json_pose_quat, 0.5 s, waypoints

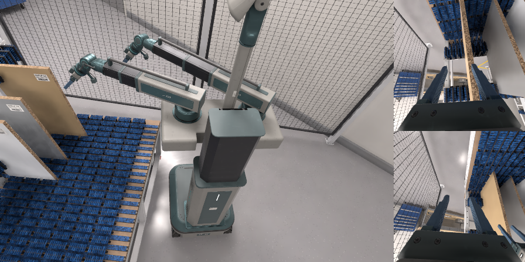R 535 535 1026, 14 54 -83, -97 26 0, 50. L 335 811 1043, 16 64 -75, -97 25 0, 60. Camera -801 306 2076, 60 -14 -79, -10 -99 10
{"right": {"position": [0.535, 0.535, 1.026], "rotation": [0.233, -0.582, 0.758, 0.181], "gripper": 0.050}, "left": {"position": [0.335, 0.811, 1.043], "rotation": [0.275, -0.574, 0.740, 0.216], "gripper": 0.060}}

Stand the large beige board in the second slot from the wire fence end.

{"right": {"position": [0.510, 0.555, 1.030], "rotation": [0.237, -0.599, 0.740, 0.195]}, "left": {"position": [0.305, 0.821, 1.048], "rotation": [0.281, -0.589, 0.721, 0.235]}}
